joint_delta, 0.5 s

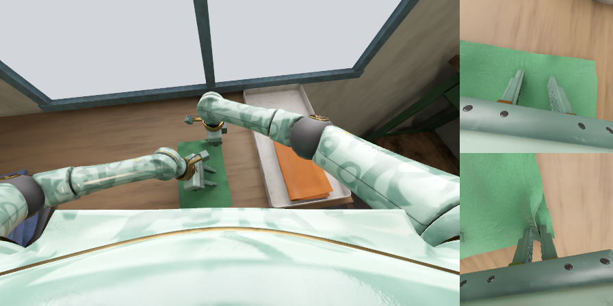R joints 59 -7 -83 52 81 -90 -9, 456 57 800, 1 1 -100, 99 12 1, 13. L joints 35 43 -80 111 62 -50 -6, 303 62 797, 7 -57 -82, -99 -12 0, 40. Torso joints 390. Base. Head 0 64. Camera 110 0 1405, 44 0 -90, 0 -100 0

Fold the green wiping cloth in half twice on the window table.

R510463514407500526435528 L499499498497501499499501 B500500500
